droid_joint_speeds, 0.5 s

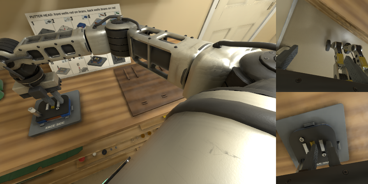R joints 84 7 -89 68 -96 88 85, 500 8 60, 0 0 -100, -39 -92 0, 22. L joints 105 83 -81 124 -74 109 -140, 310 342 224, 0 0 -100, -7 -100 0, 110. Torso joints 412. Base. Head -44 51. Camera 95 -53 429, 46 -43 -78, -69 -72 0

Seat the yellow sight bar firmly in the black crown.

[0.18, 0.10, 0.11, 0.22, 0.13, 0.20, 0.11, 0.60, 0.00, 0.00, 0.00, 0.00, 0.00, 0.00, 0.00, 0.00, 0.000, 0.000, 0.000, 0.000, 0.00, 0.00]
